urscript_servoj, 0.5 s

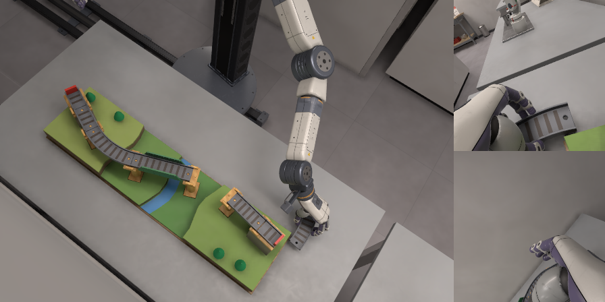R joints 40 40 -49 141 9 -61 148, 483 -14 1172, 37 93 -4, 91 -37 -22, 96, tips 15 -12 123, 21 106 124, 4 106 125, -13 107 122, -28 104 102. L joints 18 57 -8 47 18 -60 96, 428 810 802, 23 10 -97, 30 -95 -3, 39, tips 15 -19 124, 24 -73 125, 6 -73 125, -10 -40 61, -21 -40 55. Torso joints 736. Base. Camera 889 782 2033, -34 -24 -91, -70 71 8
servoj([0.6914, 0.7037, -0.8491, 2.4653, 0.1530, -1.0643, 2.5833]) # right
rq_move(0) # right
set_thumb([0.015, -0.012, 0.123]) # right
set_index([0.021, 0.106, 0.124]) # right
set_middle([0.004, 0.106, 0.125]) # right
set_ring([-0.013, 0.107, 0.122]) # right
set_little([-0.028, 0.104, 0.102]) # right
servoj([0.3084, 0.9924, -0.1411, 0.8225, 0.3202, -1.0449, 1.6728]) # left
rq_move(152) # left
set_thumb([0.015, -0.019, 0.124]) # left
set_index([0.024, -0.073, 0.125]) # left
set_middle([0.006, -0.073, 0.125]) # left
set_ring([-0.010, -0.040, 0.061]) # left
set_little([-0.021, -0.040, 0.055]) # left
set_torso([0.736])
set_base([0.000, 0.000, 0.0000])

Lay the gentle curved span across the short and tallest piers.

servoj([-0.0743, 1.0879, 0.0791, 1.2790, 0.3871, -1.4028, 2.0875]) # left
rq_move(190) # left
set_thumb([0.017, -0.036, 0.121]) # left
set_index([0.023, -0.063, 0.123]) # left
set_middle([0.006, -0.066, 0.123]) # left
set_ring([-0.010, -0.041, 0.057]) # left
set_little([-0.021, -0.041, 0.052]) # left
